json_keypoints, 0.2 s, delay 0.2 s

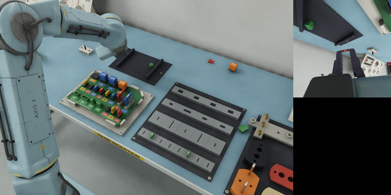R 606 190 93, 48 24 -85, -73 64 -23, 18. Camera 12 -327 703, 55 39 -74, 53 -84 -5
{"arm": {"points": [548.5, 161.7, 194.5, 619.5, 178.2, 97.3, 591.8, 202.3, 88.5]}}

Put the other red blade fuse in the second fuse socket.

{"arm": {"points": [518.0, 216.8, 208.2, 563.7, 205.2, 97.3, 546.4, 213.1, 91.2]}}
